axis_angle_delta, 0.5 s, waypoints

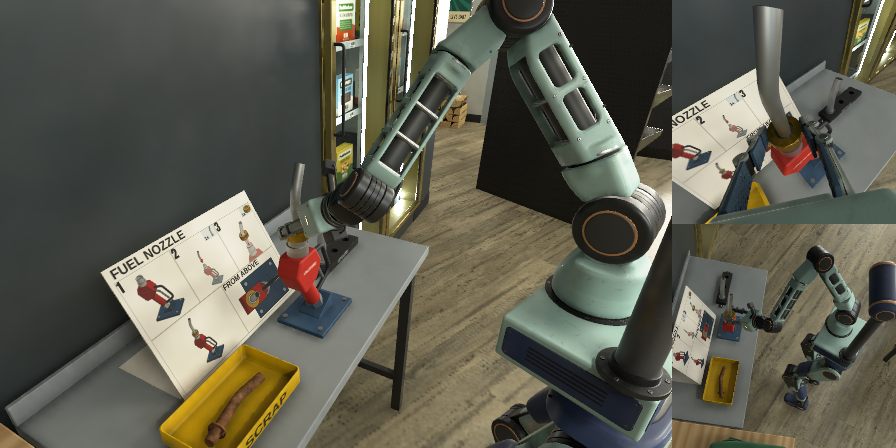R 517 272 280, 81 -9 -58, -10 -99 0, 54. Camera -152 719 720, 68 -56 -47, -64 -77 0

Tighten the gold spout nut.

position: 0.1 0.1 0.0; rotation: -0.06 -0.10 -0.99 4.1; gripper: 4.0
